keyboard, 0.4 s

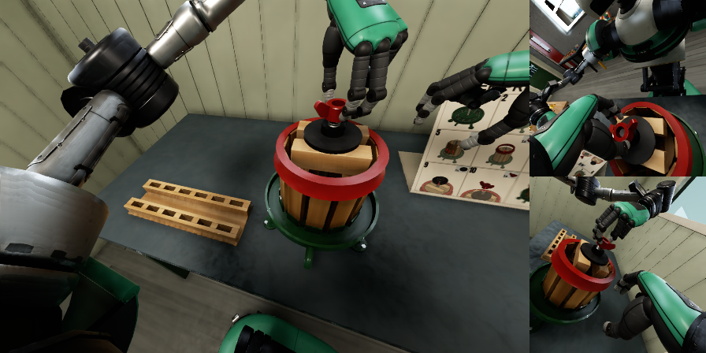R 280 189 255, -23 95 21, -71 -31 63, 61, tips 15 9 124, 24 84 126, 6 85 126, -10 40 66, -21 39 60. L 105 140 269, 0 100 0, -33 0 94, 38, tips 15 -18 125, 24 -71 126, 5 -70 126, -10 -42 56, -22 -42 51. Base. Camera 466, -7 74 67, 100 9 0

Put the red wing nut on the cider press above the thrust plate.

L> d17 r1 s5 z46 thumb 1 24 -1 index 0 -19 0 middle 1 -20 0 ring 0 2 6 little 0 3 7
